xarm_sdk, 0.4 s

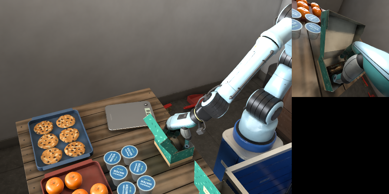R 241 466 799, -4 3 -100, 72 69 0, 48, tips 18 10 148, 18 101 149, 7 52 89, -12 48 79, -26 46 71. Camera -464 948 1732, 69 -34 -63, -42 -91 3
arm.set_servo_cartesian([240.9, 466.3, 798.9, -179.9, -2.9, 134.0])
arm.set_gripper_position(359)
arm.move_thumb(18.1, 10.2, 148.3)
arm.move_index(18.0, 100.7, 149.1)
arm.move_middle(7.1, 51.7, 88.7)
arm.move_ring(-11.8, 47.6, 78.7)
arm.move_little(-25.6, 46.5, 71.1)

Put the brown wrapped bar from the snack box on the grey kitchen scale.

arm.set_servo_cartesian([241.1, 466.1, 769.6, -180.0, -3.1, 134.0])
arm.set_gripper_position(355)
arm.move_thumb(17.7, 11.1, 147.9)
arm.move_index(17.9, 100.6, 148.9)
arm.move_middle(7.6, 51.7, 88.6)
arm.move_ring(-11.9, 48.0, 78.6)
arm.move_little(-25.1, 46.5, 71.6)
